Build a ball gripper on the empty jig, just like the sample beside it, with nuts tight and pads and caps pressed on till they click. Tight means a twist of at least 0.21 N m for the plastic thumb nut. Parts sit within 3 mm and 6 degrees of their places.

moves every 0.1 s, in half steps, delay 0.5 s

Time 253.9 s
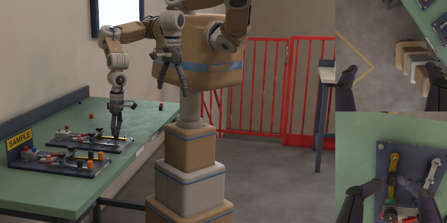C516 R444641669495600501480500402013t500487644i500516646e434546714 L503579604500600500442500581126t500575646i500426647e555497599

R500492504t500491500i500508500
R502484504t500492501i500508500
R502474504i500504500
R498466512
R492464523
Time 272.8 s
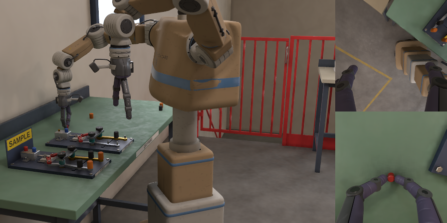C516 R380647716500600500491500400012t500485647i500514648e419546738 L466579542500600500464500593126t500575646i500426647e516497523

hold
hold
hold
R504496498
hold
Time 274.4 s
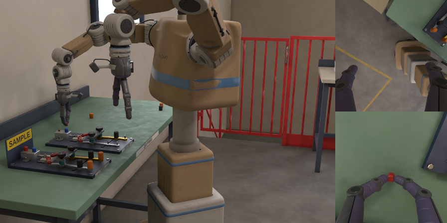C516 R380639712500600500491500400011t500486646i500513647e419542738 L466579542500600500464500593126t500575646i500426647e516497523

R509500414
R507502445
R503502477
hold
hold
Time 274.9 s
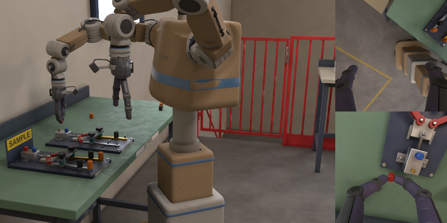C516 R381631683500600500490500400011t500486646i500513647e414538719 L466579542500600500464500593126t500575646i500426647e516497524

hold
hold
hold
R503496503
hold
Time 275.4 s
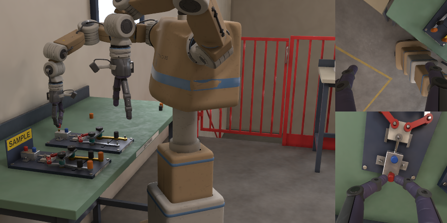C516 R382632675500600500490500400011t500486646i500513647e414539713 L466579542500600500464500593126t500575646i500426647e516497523

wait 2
R502500504502500499500
R502504504
R501508502504500500500
R503510501
R503510501 L503498501
R503510503
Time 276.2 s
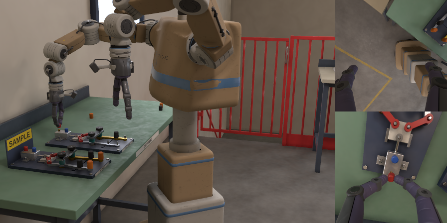C516 R382632676500600500490500400011t500486646i500513647e414539713 L466579542500600500464500593126t500575646i500426647e516497523

R503510503
hold
hold
R503498501
hold
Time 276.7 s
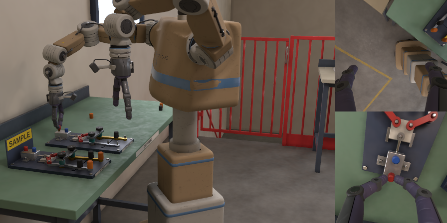C516 R382635676500600502490502401011t500486646i500513647e413541711 L466579542500600500464500593126t500575646i500426647e516497523

Rt500506498i500491497
R503504501t500514494i500479490
R503508501t500523488i500467480
R503510503t500527484i500461474
R503510503
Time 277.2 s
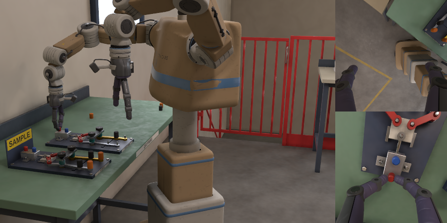C516 R382636676500600502490502401010t500486646i500513647e413542711 L466579542500600500464500593126t500575646i500426647e516498523

R503512503
Rt500525486
R503514501
hold
hold
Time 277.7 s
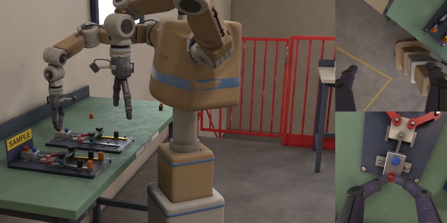C516 R382637676500600502490502401008t500487645i500512646e413542711 L466579542500600500464500593126t500575646i500426647e516497523

hold
hold
hold
R503500503t500516493i500475488
R503502503t500503499i500495499
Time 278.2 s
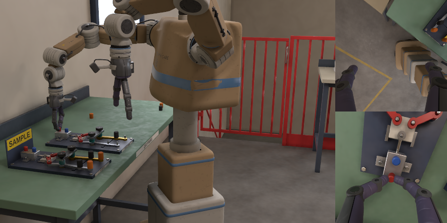C516 R381637676500600503490503401008t500488644i500512646e413543710 L466579542500600500464500593126t500575646i500426647e516498524

R503502503t500498500i500501500
R503500503t500496500i500503500
R503498503t500492500i500509499
R503494503t500485501i500515500
R505484502t500489501
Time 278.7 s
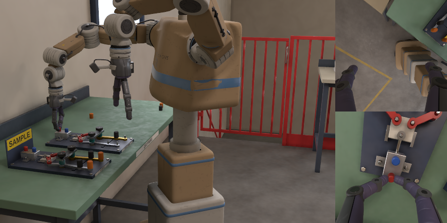C516 R381637676500600502490502401008t500487644i500512646e413543710 L466579542500600500464500593126t500575646i500426647e516498524

R504474505t500494501i500508501
R509472520i500502500
R511474543497500499500
R520486574
R525496602497498499500
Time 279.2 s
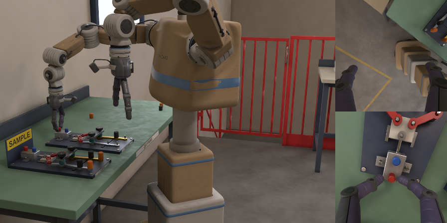C516 R382636676500600502490502401036t500473645i500526646e413542711 L466579542500600500464500593126t500575646i500426647e516498523

R529506622497498499500
R531510630497496499500
R533514631
R533514629e549502592
R533514629500498500500e555504585
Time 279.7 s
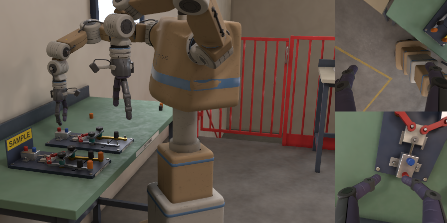C516 R385632689500600501491501400039t500472646i500528646e416539727 L466579542500600500464500593126t500575646i500426647e516498523

R531514626500496500500e559506573
R534514629e561508568
R534514627500498500500
R532514619500498500500
R527512606
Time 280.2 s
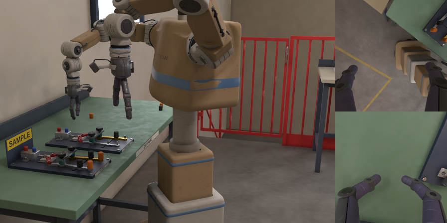C516 R392636722500600499493499400039t500472646i500528646e428540754 L466579542500600500464500593126t500575646i500426647e516498524

R519508577503498501500
R513504547
R509500520
R505498507
hold
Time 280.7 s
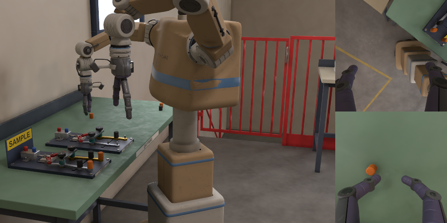C516 R400640753501600498495498400039t500472646i500528646e444543769 L466579542500600500464500593126t500575646i500426647e516498523

hold
hold
hold
R502496495
hold
R503496497
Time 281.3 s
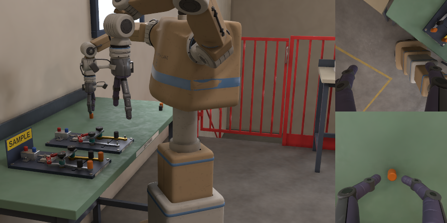C516 R401641760500600499496499400039t500472646i500528646e447543770 L466579542500600500464500593126t500575646i500426647e516498523

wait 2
R499502498t500505500i500495500
R499510498
R499518498t500505500
R502524499t500505500i500496500
R504516498t500505500i500496500
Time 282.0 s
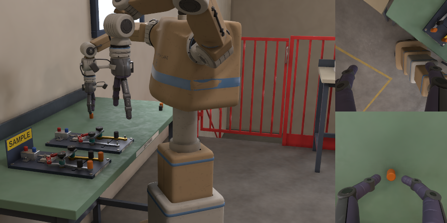C516 R402641760500600499496499400039t500472646i500528646e446543770 L466579542500600500464500593126t500575646i500426647e516497523

Rt500505500i500496500
R502496499t500505500i500496500
Rt500505500i500496500
Rt500505500i500496500
Rt500501500i500498500
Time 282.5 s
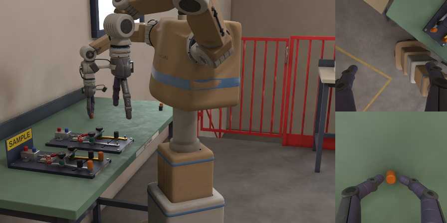C516 R401646759501600500496500400025t500480646i500521646e444544769 L466579542500600500464500593126t500575646i500426647e516498523

Rt500503498i500493497
Rt500504498i500491497
R504494498t500506498i500491497
R504476494
R509452485
R520430459500498500500t500506498
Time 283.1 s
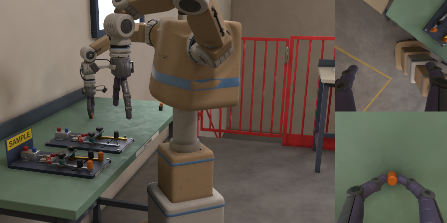C516 R401646759500600499496499400017t500485646i500519647e444544769 L466579542500600500464500593126t500575646i500426647e516497523

R530420433
R541438407
R549462384502498499500
R555484373
R557492372499498498500e444486459 Le498500501
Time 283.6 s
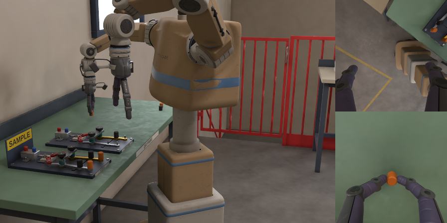C516 R402640757500600499496499400016t500485646i500517646e446543770 L466579542500600500464500593126t500575646i500426647e516498523

R559496371498498496500
R557496372
R558498369497496499500
R557498372e418492391
R559498371e419490369
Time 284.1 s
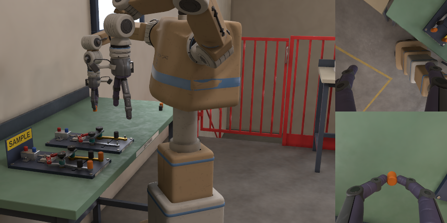C516 R414630728499600501498501400016t500485646i500517646e442540768 L466579542500600500464500593126t500575646i500426647e516497524

R558498374498498496500e431484356
R559498371e446482336
R556498375499498498500e466488336
R556498375498498501500e484496342
R556502379
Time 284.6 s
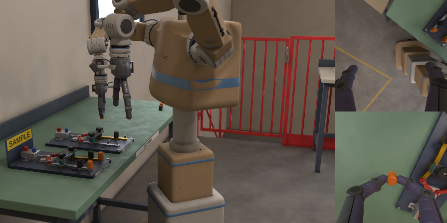C516 R427629696499600501500501400016t500485646i500517646e422537743 L466579542500600500464500593126t500575646i500426647e516497524

R553510383497498499500
R547522396499496498500
R536522424
R524518453
R510508483
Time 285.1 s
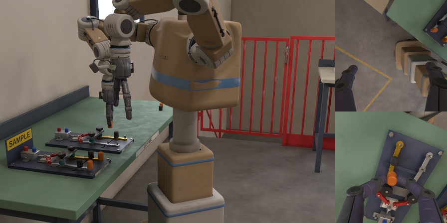C516 R439630667500600500502500400016t500485646i500517646e414535709 L466579542500600500464500593126t500575646i500426647e516497524

R503502497
hold
R501498502498500501500
hold
R502498504
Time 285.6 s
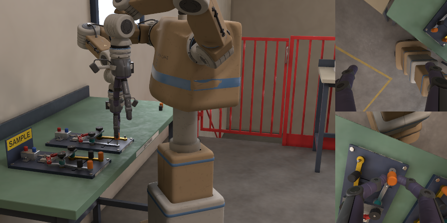C516 R448635646500600501503501400016t500485646i500517646e419541682 L466579542500600500464500593126t500575646i500426647e516497524

hold
R500502506
R500506506
R500510506
R502510504
R502510504
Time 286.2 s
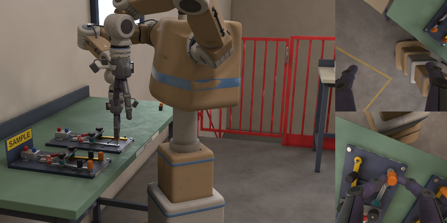C516 R448635646500600500503500400016t500485646i500517646e419541682 L466579542500600500464500593126t500575646i500426647e516497523

R501510502
R501510502
R502510504
R502508504
R502504504
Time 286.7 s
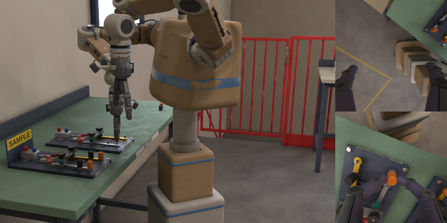C516 R448637647500600500503500400016t500485646i500517646e418543683 L466579542500600500464500593126t500575646i500426647e516497523

hold
hold
R501498502
hold
R500502500t500512495i500483494
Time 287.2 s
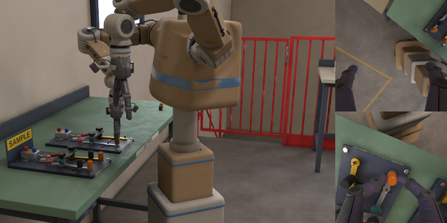C516 R448640647500600500503500400016t500485646i500517646e419545683 L466579542500600500464500593126t500575646i500426647e516497523

R499506498t500521490i500471486
R501510497t500526486i500464480
R500512500t500526486i500464480
R501512502
hold
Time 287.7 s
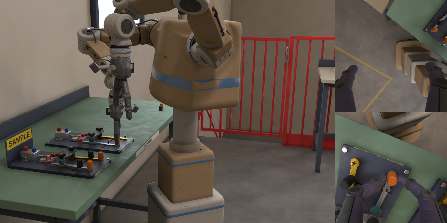C516 R448640647500600500503500400016t500485646i500517646e419545683 L466579542500600500464500593126t500575646i500426647e516497523

R500510500
hold
hold
hold
R501500502t500513494i500481492
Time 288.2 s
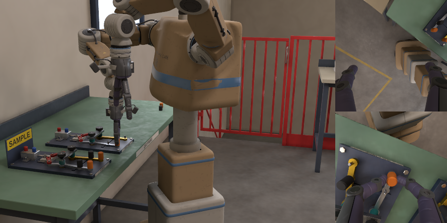C516 R448641646500600500504500400013t500487645i500516645e419546682 L466579542500600500464500593126t500575646i500426647e516497523

R500502500t500501500i500499500
R500502500t500498500i500502500
R501498502t500497500i500504500
R501496502t500489500i500511501
R502492504t500487500i500512501
R502482504t500490500i500507501
R503470503t500497500
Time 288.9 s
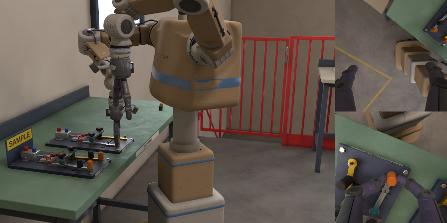C516 R448641646500600500503500400015t500484646i500516645e419546682 L466579542500600500464500593126t500575646i500426647e516497524

R503462501
R501460502e500460500 Le494500502
R502464504e500456500
R502472504e505462496
hold
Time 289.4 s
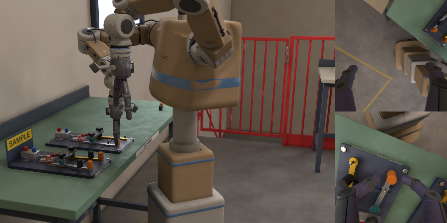C516 R448638646500600500504500400040t500471646i500528647e419544682 L466579542500600500464500593126t500575646i500426647e516497523

R501492502
hold
hold
hold
hold
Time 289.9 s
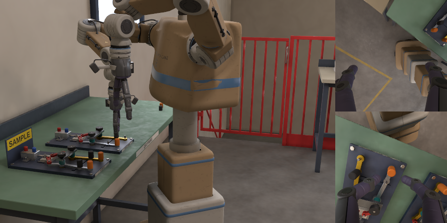C516 R448631646500600500503500400039t500472646i500527647e419536682 L466579542500600500464500593126t500575646i500426647e516497524

R502500506
R500500506
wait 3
B501501498
B503503489
B505505476
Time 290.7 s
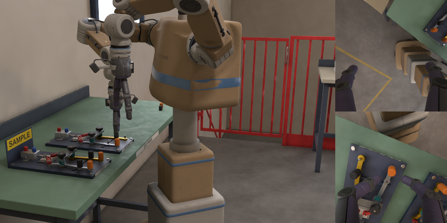C516 R448631646500600500503500400039t500472646i500527647e419535682 L466579542500600500464500593126t500575646i500426647e516497524

B509508463
B512512450
B515515440
B517516431
B519517425
B520518421
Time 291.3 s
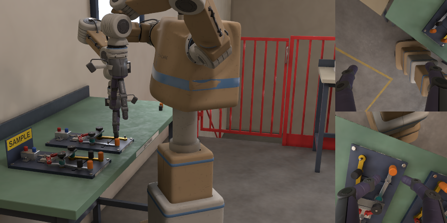C516 R447631648500600500499500400039t500472646i500527647e420535686 L461579542500600500469500595126t500575646i500426647e508497521

B521519418
B521519419
B520518424
B518516429
B516514438
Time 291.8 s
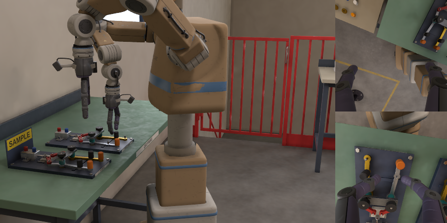C516 R444631652500600500479500402039t500472646i500527647e425535695 L436579547500600500488500599126t500575646i500426647e480497517

B513512448
B510510460
B506506474
B503503487
hold
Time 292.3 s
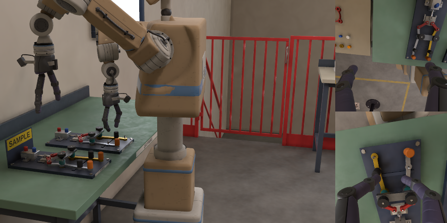C516 R441631661500600500451500413039t500472646i500527647e436535708 L403579562500600500518500598126t500575646i500426647e434497522

hold
hold
hold
R506498515
R512498534
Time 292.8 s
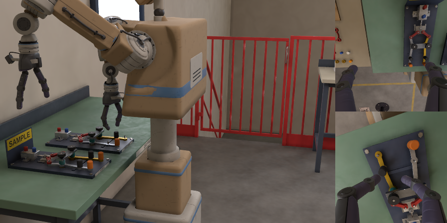C516 R441631664500600500442500418039t500472646i500527647e440535711 L393579570500600500528500596126t500575646i500426647e422497525

R522498567500498500500
R529500594
R535504613500496500500
R540506626e575500616
R544508631500496500500e593496617
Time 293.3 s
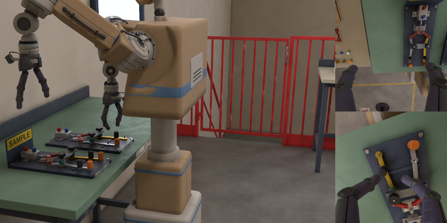C516 R442631665500600500442500418039t500472646i500527647e440535711 L393579570500600500528500596126t500575646i500426647e422497525

R543508627e610504612
R543506627502496499500e622504601
R545510629
R544506627502496499500e645520572
R547508628
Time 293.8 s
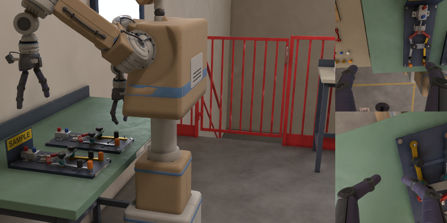C516 R448632689500600500444500417039t500472646i500527647e452535735 L393579570500600500528500596126t500575646i500426647e422497525

R549508627502496499500
R548508625503496501500
R547508623503496501500
R547506623
R547506623502496499500
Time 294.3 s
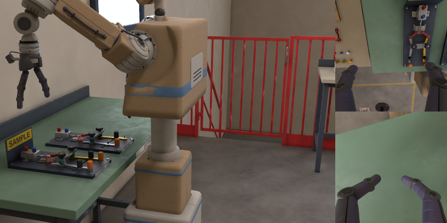C516 R460635725500600499447499415039t500472646i500527647e493539762 L393579570500600500528500596126t500575646i500426647e422498525

R548506625
R549508623502496499500
R550506620
R545506613504496500500
R543504601
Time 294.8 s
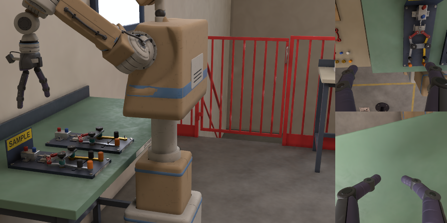C516 R471637754500600499449499414039t500472646i500527647e517543764 L393579570500600500528500596126t500575646i500426647e422498525

R529502575
R517500547
R507498521
R502496506
hold
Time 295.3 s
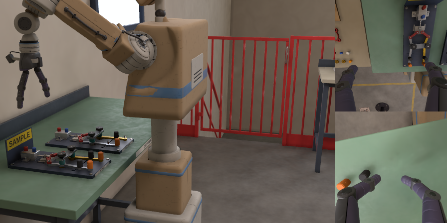C516 R484640785500600498452499412039t500472646i500527647e525545763 L393579571500600500528500596126t500575646i500426647e422498525

hold
hold
R499496498500498500500
R500496494
R500496494
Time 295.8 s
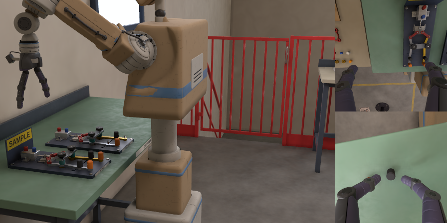C516 R489641797500600500452500412039t500472646i500527647e522545763 L393579571500600500528500596126t500575646i500426647e422498525

hold
hold
hold
R502502499t500504500i500495500
R503510503
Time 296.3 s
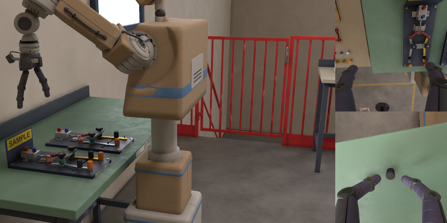C516 R488641796500600500453500412039t500472646i500527647e522545763 L393579571500600500528500596126t500575646i500426647e422498525

R503520501t500504500i500495500
R502526499t500504500i500495500
R501518497t500504500i500495500
Rt500504500i500495500
Rt500504500i500495500
R503496497t500504500i500495500
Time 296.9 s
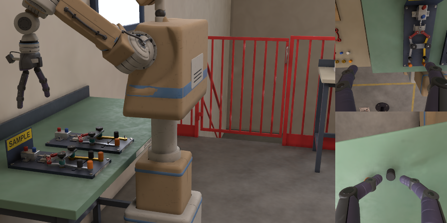C516 R489643797500600500453500412031t500476646i500524647e521545763 L393579571500600500528500596126t500575646i500426647e422498525

Rt500504500i500495500
Rt500501500i500498499
Rt500503499i500493497
Rt500504498i500491496
R501494497t500506498i500491497
